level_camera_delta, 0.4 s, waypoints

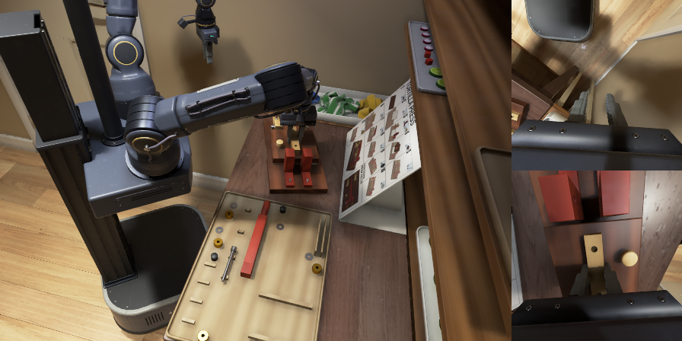R 154 765 934, 0 100 0, -100 0 -3, 23. L -158 665 1285, 0 100 -1, -39 1 92, 30. Base. Camera 1601, 2 70 71, 100 -3 0

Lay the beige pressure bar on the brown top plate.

R500502501500500500477 L500500500501500500500 B501500501
